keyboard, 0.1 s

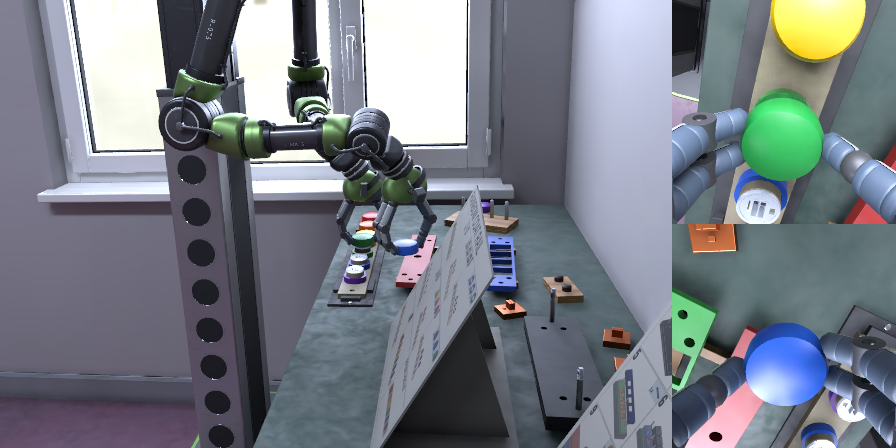R 116 439 1283, 0 100 0, -93 0 -37, 43, tips 0 -30 145, 12 30 146, -12 31 147. L 39 492 1499, -3 100 0, 100 3 3, 43, tips 0 30 145, 12 -29 146, -12 -30 146. Base. Camera 557, -1 29 96, 100 5 0

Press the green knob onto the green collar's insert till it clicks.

R> x15 L> f2 x15 thumb 0 0 -1
